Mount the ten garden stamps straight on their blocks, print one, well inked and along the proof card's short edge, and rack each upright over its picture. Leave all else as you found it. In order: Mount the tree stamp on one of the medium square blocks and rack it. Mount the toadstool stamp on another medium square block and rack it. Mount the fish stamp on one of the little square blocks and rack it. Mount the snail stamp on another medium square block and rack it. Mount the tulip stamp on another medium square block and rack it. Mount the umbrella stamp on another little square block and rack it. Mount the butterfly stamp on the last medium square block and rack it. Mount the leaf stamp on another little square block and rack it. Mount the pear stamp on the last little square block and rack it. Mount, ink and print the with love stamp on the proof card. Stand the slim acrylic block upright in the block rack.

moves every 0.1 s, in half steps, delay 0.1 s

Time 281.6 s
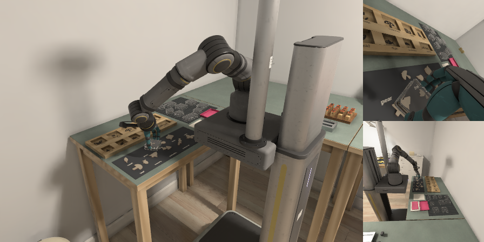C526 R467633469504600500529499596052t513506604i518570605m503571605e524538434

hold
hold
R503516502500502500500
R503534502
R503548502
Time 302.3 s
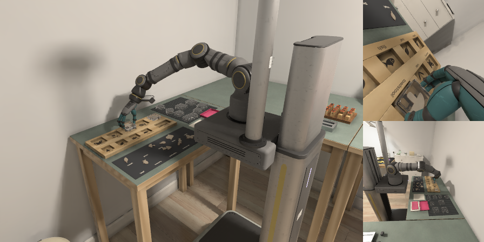C526 R435639525491599507430499428051t512507605i518571606m503571605e523557529

R501512498492500493500
R496512502486500488500
R495508504488500489500
hold
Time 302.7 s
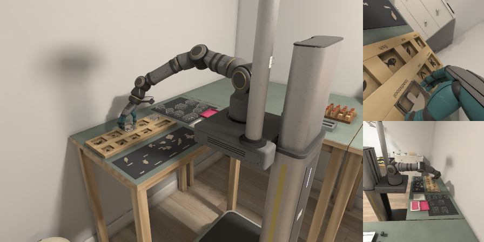C526 R435641525494600505430499428052t512507605i517571606m503571605e521560528

hold
hold
hold
Rt501509499i499495499m501497500
Rt500503500i500498500m500499500
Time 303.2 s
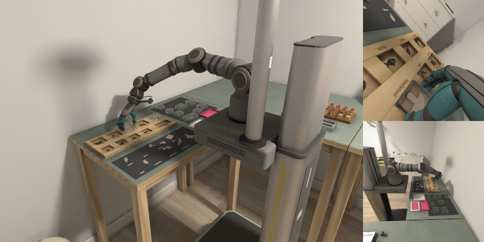C526 R434642525497600502430499429052t512506605i517570606m503571605e519562527

Rt500499500i500501500m500501500
Rt500499500i500502500
Rt500498500i500502500m500502500
Rt500498500i500503500m500503500
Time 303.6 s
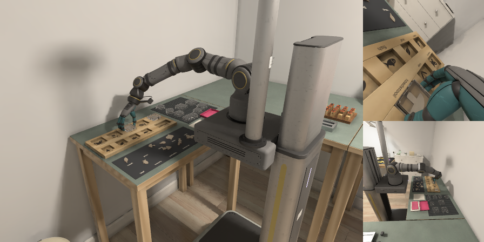C526 R434642525497600502430499428055t512504605i517572605m503572605e519562527

Rt500496500i500504500m500504500
R502500501t500497500m500504500
Rt500499500i500503500m500503500
Rm500502500
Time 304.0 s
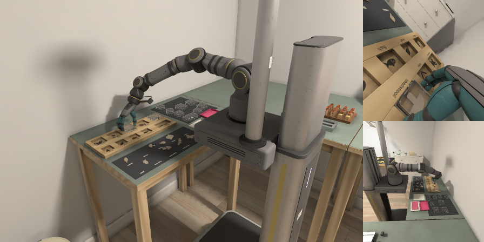C526 R434642525497600502430499428062t512501605i517576605m503576605e519562527

R502496501
R507482504t501500500
R521466512
R556458535500498500500
R594462557
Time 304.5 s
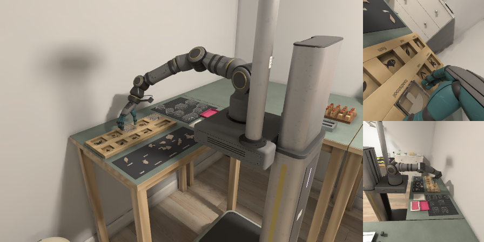C526 R435640526497600502430499429063t513501605i517577606m503577605e520560528

R628476578
R647486589497496501500
R656492594
R657494595
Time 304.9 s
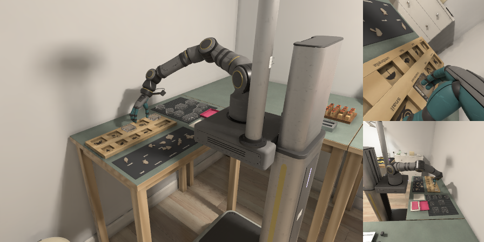C526 R452635536497600502431499428063t513501605i517577606m503577605e535552535

R658496594500496500500
R660500590
R663500590
R667500592499496497500
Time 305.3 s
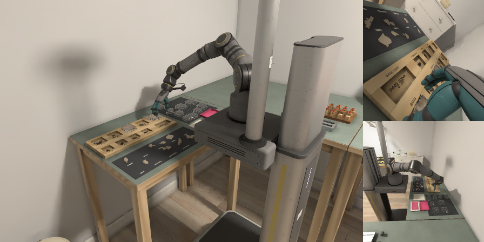C526 R481634553496600502432498426063t513501605i517577606m503577605e558548540

R665500595
R662500596
R650506591498498499500
R635510582
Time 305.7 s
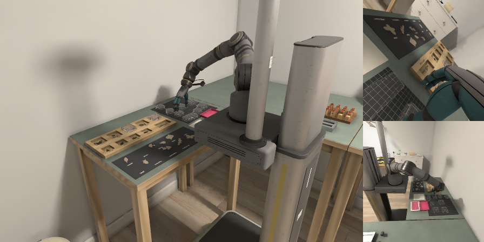C526 R504634566496600501433499426063t513501605i517577606m503577605e568548540

R601520561500498500500
R568524539501498498500
R534520517
hold
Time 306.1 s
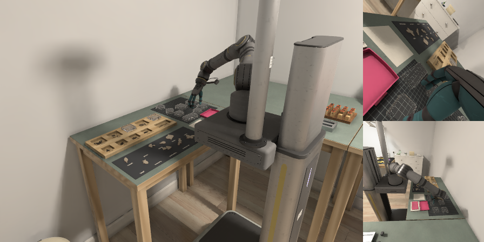C526 R522637577496600501434498425063t513501605i517577606m503577605e574552541

hold
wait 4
R497500501
hold
hold
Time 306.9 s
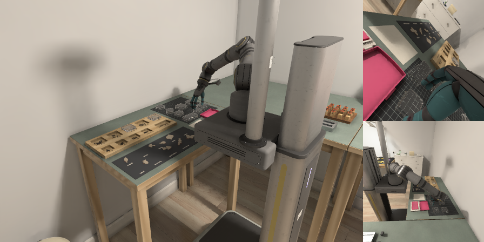C526 R524638578497600501434499425063t513501605i517577606m503577605e575553541

hold
R499510502500496500500t500502500i500498500m500497500
R499520502500494500500t500504500i500496500m500495500
R499528502t500504500m500495500
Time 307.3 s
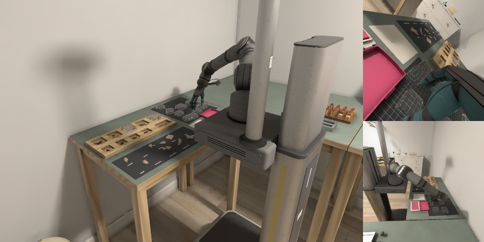C526 R524639578497600501435499424061t513502605i517576606m503576605e574554541

R499528502t500504500i500496500m500496500
R498522499t500503500i500498500m500499500
R500514500t500501500m500499500
R500508500t500502500i500499500m500499500
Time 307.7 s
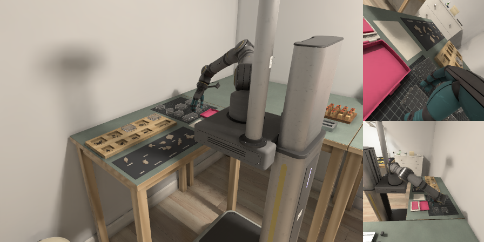C526 R523643578497600501436499423053t513506605i517572605m503572605e573557542

Rt500507500i500496500m500497500
Rt500502500i500499500m500499500
Rt500499500
Rm500501500
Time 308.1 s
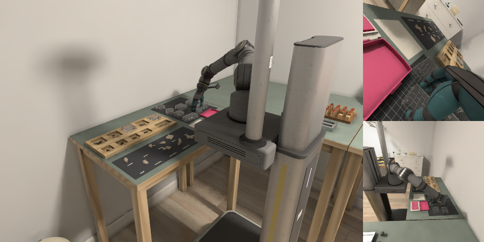C526 R523644578497600501436499423049t513509605i517570606m503570605e573558542

Rt500498500m500501500
Rt500504500i501496500m500495500
hold
Rt500505500i500495500
R500498500t500504500i500495500m500495500
Rt500504500i500495500m500495500
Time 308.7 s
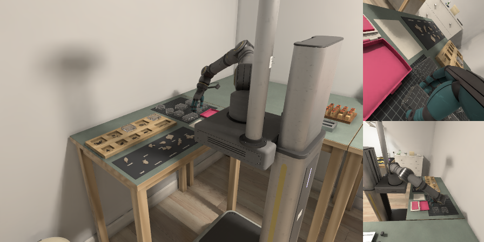C526 R523644578497600501436499423043t513511605i518567606m504566605e573558542

Rt499500500i500494500m500495500
Rt500502500i500499500m500500499
Rt500507499i500497499m500499499
Rt501513498i500496499m500499499
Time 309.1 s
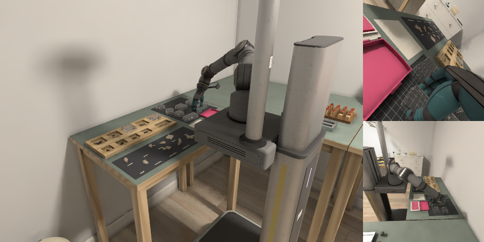C526 R524644578497600501436499423040t513511605i518563606m504563605e573558542

Ri500494499m500497500
Rt501512498i499492499m500495499
hold
hold
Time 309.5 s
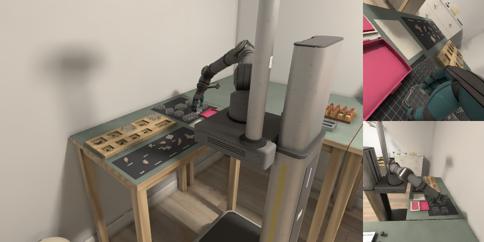C526 R524644578497600501436499423038t513514604i518564605m503564605e573558542

hold
R498488499
R498470499
R487450479
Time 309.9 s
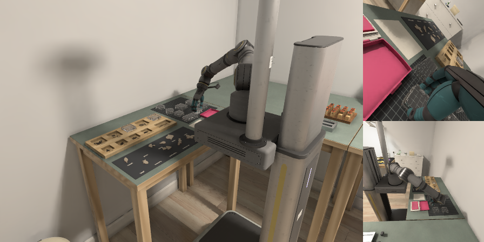C526 R523643578497600501436499423037t513513604i517563605m503564605e573557542

R466436443500502500500
R440440400500504500500
R422456367500506500500
R411476350497508501500
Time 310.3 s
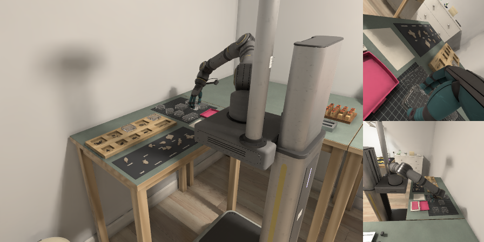C526 R519635571497600502436499423037t513513604i517563605m503564605e575548539

R405486344497508501500
R404492343497508501500
R403494340500510500500
R405498337500508500500
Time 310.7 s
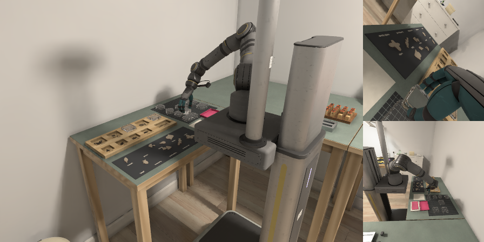C526 R504632547497600501432499426037t513513604i517563605m503564605e573538535

R409502334499510502500
R409502334499508502500
R406500335499508502500
R403500336499508502500
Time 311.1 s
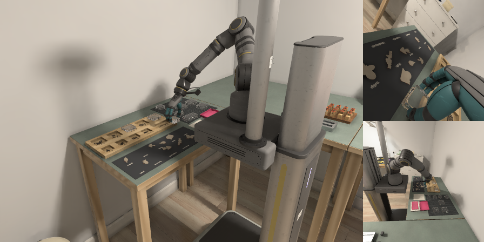C526 R489632521497600502429499430037t513513604i517563605m503564605e563532533

R404504334499508502500
R407504333499510502500
R410500332499510502500
R411496338499508502500
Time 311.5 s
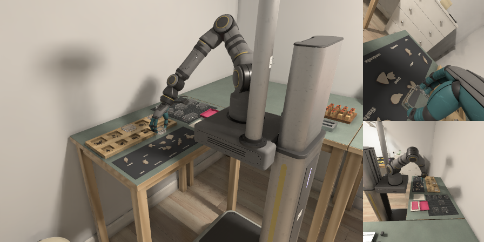C526 R474633495497600502426499433037t513513604i517563605m503564605e545529528

R415494347499508502500
R427496370499506502500t499511499i501493499
R443498402
R464498438499504502500
